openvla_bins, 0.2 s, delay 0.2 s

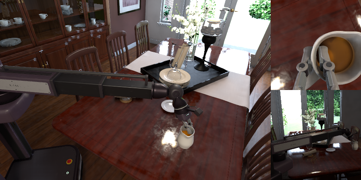R 255 187 761, 40 91 12, -77 40 -50, 8. Camera 819, 1 -81 -58

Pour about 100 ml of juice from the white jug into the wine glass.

127 128 128 129 128 128 0
